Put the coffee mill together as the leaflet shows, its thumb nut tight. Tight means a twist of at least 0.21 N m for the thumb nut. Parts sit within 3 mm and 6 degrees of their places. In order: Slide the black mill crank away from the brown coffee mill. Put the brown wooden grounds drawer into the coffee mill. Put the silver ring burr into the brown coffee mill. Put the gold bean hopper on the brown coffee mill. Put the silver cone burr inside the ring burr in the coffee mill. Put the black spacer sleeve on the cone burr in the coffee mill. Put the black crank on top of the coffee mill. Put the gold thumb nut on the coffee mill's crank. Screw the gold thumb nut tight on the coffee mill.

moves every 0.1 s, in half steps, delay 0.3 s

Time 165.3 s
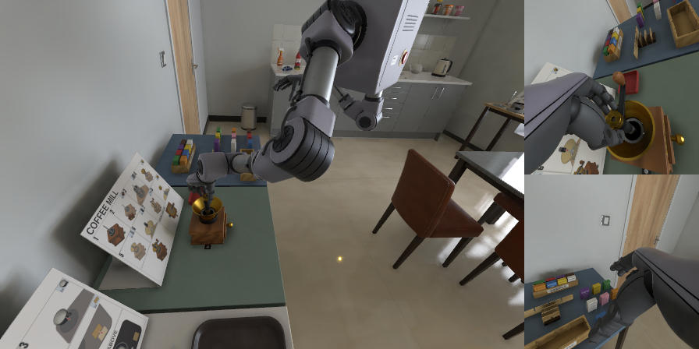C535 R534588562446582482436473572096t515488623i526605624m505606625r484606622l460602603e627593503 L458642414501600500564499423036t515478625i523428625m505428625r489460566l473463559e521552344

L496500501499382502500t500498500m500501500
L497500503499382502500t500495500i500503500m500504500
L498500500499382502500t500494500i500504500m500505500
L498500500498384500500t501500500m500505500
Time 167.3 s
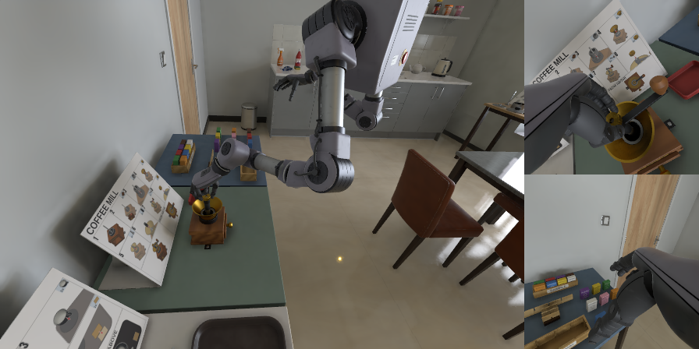C535 R534588563446582482436473572096t515488623i526605624m505606625r484606622l460602603e627593503 L457643414501600499600499493022t517472624i522436624m505436625r488459558l473462553e544577364

L499500494502580500500t497493498i500501499m500504498r500499499
L497500495502570500500t497494498l500499499
L497500495500568500500t498493498m500506498l500499500
L497500495500566500500t498488497i500504499m500508497r500500501
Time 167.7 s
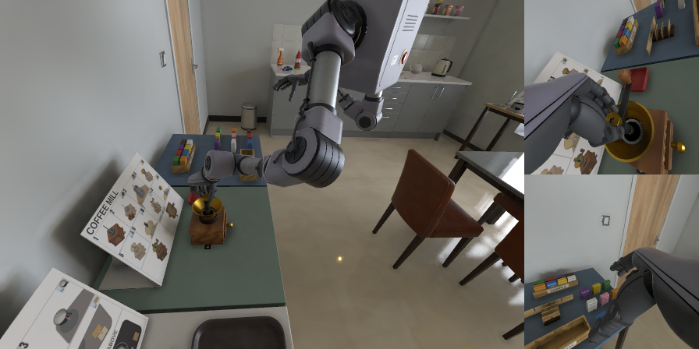C535 R534588562446582482436473572096t515488623i526605624m505606625r484606622l460602603e627593503 L458642414500600499567499426023t516473625i522436625m505435626r488458556l473461552e527558346

L497500495500568500500t499482494i499508498m500512495
L495498497500572498500t499478492i499510497m500514494
L495498497500584498500t499479493r500500499
L495498497500606500500
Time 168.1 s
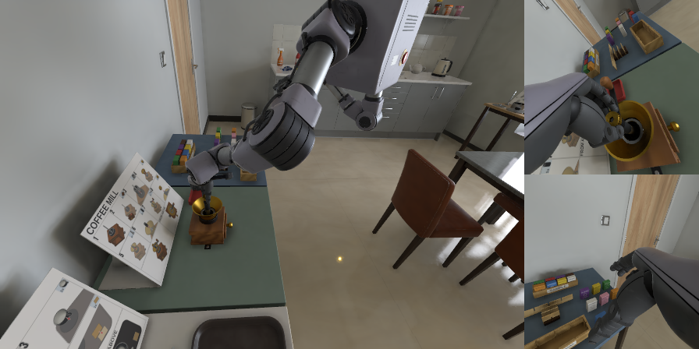C535 R534588563446582482436473572096t515488623i526605624m505606625r484606622l460602603e627593503 L458643414500600500522500403022t516472624i522435624m505435625r488457556l472460551e511546344

L495498497500614500500l500500499
L494498499500616498500t499483495i499508498m500512495
L494498499500610498500t500493498i500503499m500505498l500499500
L494498501500598498500t501500500i500499500m500501500l500500501
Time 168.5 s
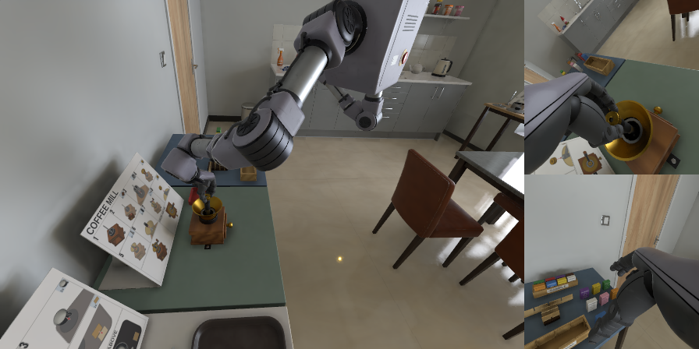C535 R534588562446582482436473572096t515488623i526605624m505606625r484606622l460602603e627593503 L458643413499600500455499411021t516471624i522435624m505435625r488458556l472460551e503552351

L497498503498564499500m500499500
L499498502498526500500t500501500i500499500
Lm500499500
Lt499502500i500498500m500498500
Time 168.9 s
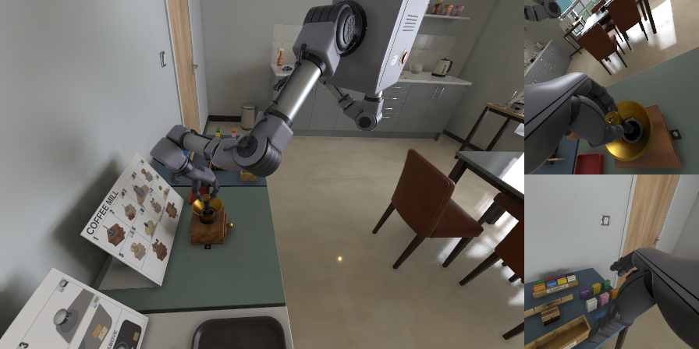C535 R534588562446582482436473572096t515488623i526605624m505606625r484606622l460602603e627593503 L458643413500600501406501466024t517472624i522434625m505434626r488458556l472460551e501570371

Lt498505500i500495500m500494500r500501502l500501501
L500500500500486500500t498506500i501494500r500501505l500501504
L500502500500452500500m500497499r500502508l500501504
L501500498500422500500t499502500i500499500l500501505
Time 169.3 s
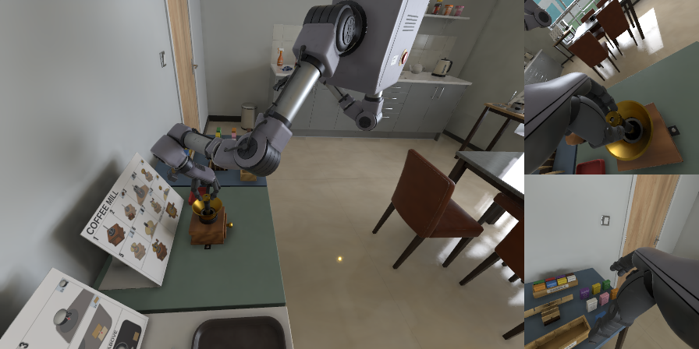C535 R533588562446582482436473572096t515488623i526605624m505606625r484606622l460602603e627593503 L458642413500600500404500471028t517474624i522432625m505432626r488458556l472460552e501573374

L501500498500402500500i500501501r500501505l500501504
L500500500500392500500
L500498502502390500500
L500498502502396501500m500500501r500500501
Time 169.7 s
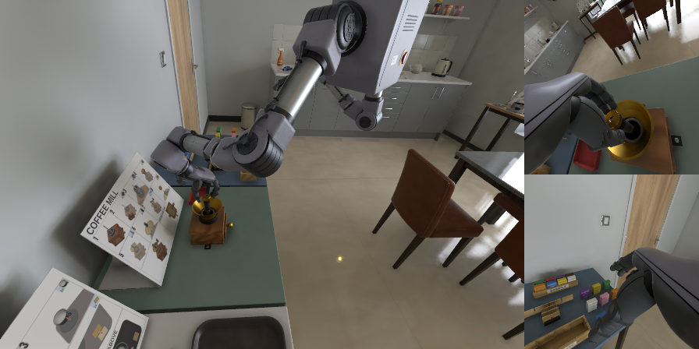C535 R533588562446582482436473572096t515488623i526605624m505606625r484606622l460602603e627593503 L458643413500600499424499435037t515479624i523427625m505427625r489460564l473462557e501567366

L500498500502414501500
L500500502502424501500
L501500504502430501500l500500501
L503500505502430501500
